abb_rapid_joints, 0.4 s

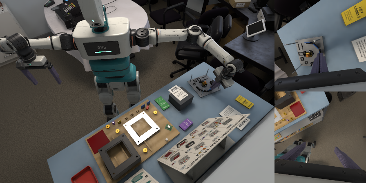R joints 124 68 -88 118 -62 112 -124, 330 -304 306, 0 0 -100, -1 -100 0, 128. L joints 79 93 -91 61 -86 94 -101, 230 702 63, -24 -10 -97, 90 35 -26, 2. Torso joints 395. Base. Camera 929 248 930, -62 -6 -78, 0 100 -7
T_ROB_R: MoveAbsJ [123.5,68.1,-88.2,118.5,-62.1,112.2,-123.5], vmax, fine, tool0;
T_ROB_R: g_MoveTo 128.0;
T_ROB_L: MoveAbsJ [78.5,93.0,-91.4,61.1,-85.8,93.7,-101.0], vmax, fine, tool0;
T_ROB_L: g_MoveTo 1.9;
Set_torso [394.6];
Set_base [0.0,0.0,0.0];

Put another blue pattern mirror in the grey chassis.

T_ROB_L: MoveAbsJ [77.5,93.3,-92.4,61.5,-84.8,92.0,-100.9], vmax, fine, tool0;
T_ROB_L: g_MoveTo 0.0;
Set_base [-0.2,0.0,0.0];
